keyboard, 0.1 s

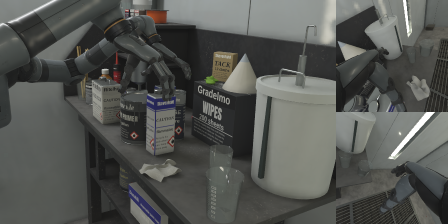R -47 197 797, 0 100 0, 96 0 -27, 96, tips 17 -13 122, 29 106 124, 6 107 125, -18 107 121. L -2 261 1253, -6 96 -27, -99 -3 14, 96, tips 17 36 107, 32 -130 106, 6 -131 107, -21 -131 104. Camera 598, 1 30 95, 100 -3 0

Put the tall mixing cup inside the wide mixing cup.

L> d16 f11 s17 j1
